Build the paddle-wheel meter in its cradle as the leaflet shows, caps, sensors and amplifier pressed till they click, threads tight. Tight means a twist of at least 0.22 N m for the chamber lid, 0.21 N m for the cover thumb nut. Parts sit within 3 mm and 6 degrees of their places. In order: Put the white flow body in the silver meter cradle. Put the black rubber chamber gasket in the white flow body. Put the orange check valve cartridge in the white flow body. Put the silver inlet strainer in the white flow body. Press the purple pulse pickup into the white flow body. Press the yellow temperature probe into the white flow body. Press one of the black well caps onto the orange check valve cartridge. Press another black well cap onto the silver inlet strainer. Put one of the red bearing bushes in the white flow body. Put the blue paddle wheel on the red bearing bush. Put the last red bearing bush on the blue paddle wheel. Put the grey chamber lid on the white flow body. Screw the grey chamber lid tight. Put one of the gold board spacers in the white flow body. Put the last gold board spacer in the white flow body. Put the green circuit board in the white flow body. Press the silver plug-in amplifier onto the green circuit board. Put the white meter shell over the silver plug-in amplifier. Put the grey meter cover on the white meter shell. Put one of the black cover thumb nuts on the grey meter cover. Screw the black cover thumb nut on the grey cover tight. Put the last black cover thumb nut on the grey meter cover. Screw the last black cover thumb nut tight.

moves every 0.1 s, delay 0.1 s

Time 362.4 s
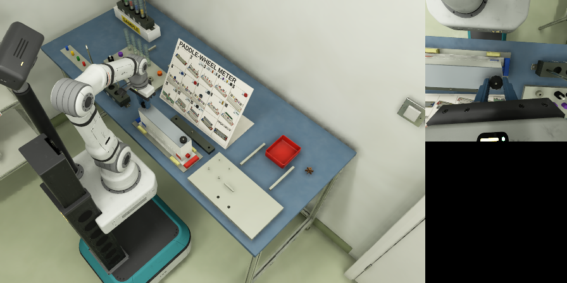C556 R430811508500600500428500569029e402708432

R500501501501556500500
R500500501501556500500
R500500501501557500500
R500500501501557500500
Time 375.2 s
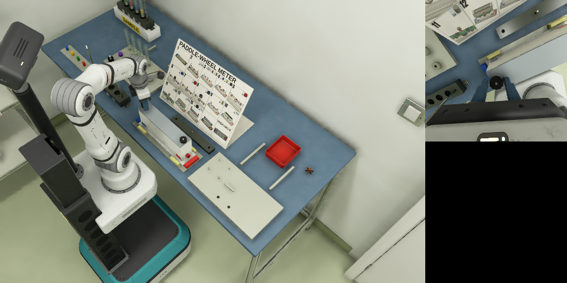C556 R430811508500600500547500412037e402708432

R500500500500466500500
hold
R501500500500498500500
hold
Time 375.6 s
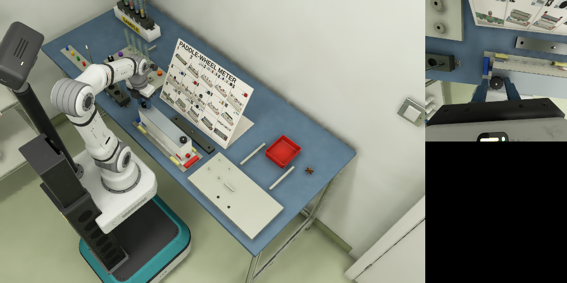C556 R430811508500600500584500445037e402708432

R500500500500500500484
hold
hold
hold
hold
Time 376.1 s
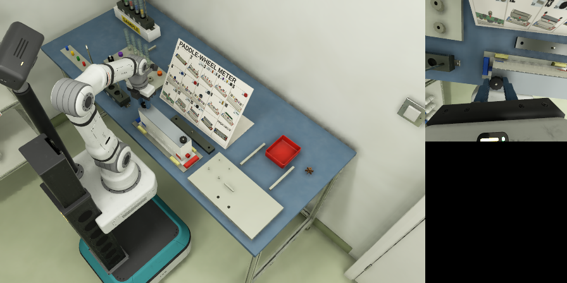C556 R430811508500600500584500445029e402708432

hold
R500499500500500500490
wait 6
R500499500500522500500
R500499500500545500500
R500499500500556500500
R500499500500556500500
